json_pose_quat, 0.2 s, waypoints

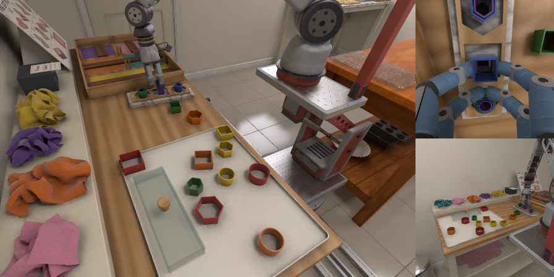R 694 -304 912, -7 9 -99, 10 99 9, 27, tips 18 -21 147, 18 22 146, -18 8 143, -18 -8 143. Base. Camera 914 527 1359, -37 -65 -67, -88 47 4
{"arm": {"position": [0.694, -0.304, 0.912], "rotation": [0.038, -0.051, -0.997, -0.045], "gripper": 0.027, "thumb": [0.018, -0.021, 0.147], "index": [0.018, 0.022, 0.146], "middle": [-0.018, 0.008, 0.143], "ring": [-0.018, -0.008, 0.143]}, "base": [0.000, 0.000, 0.000]}

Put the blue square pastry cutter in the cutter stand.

{"arm": {"position": [0.695, -0.303, 0.901], "gripper": 0.013, "thumb": [0.018, -0.013, 0.145], "index": [0.018, 0.011, 0.143], "middle": [-0.018, 0.007, 0.142], "ring": [-0.018, -0.007, 0.142]}}
